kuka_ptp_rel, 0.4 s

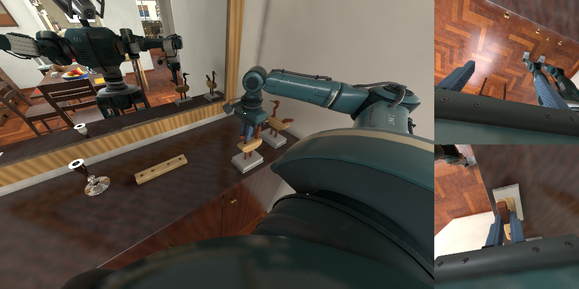R joints 69 88 -66 115 91 -94 123, 354 -425 176, 0 0 -100, 99 -12 0, 13. L joints 99 -6 74 111 76 102 73, 289 499 280, 0 0 -100, 0 -100 0, 110. Torso joints 511. Base. Head -41 42. Camera 93 -54 525, 56 -48 -67, -65 -76 0

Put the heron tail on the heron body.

R: PTP_REL {A1 -1.05, A2 -0.03, A3 -0.73, A4 -0.29, A5 -0.52, A6 1.51, A7 -0.27}
R: GRIP(0.0)
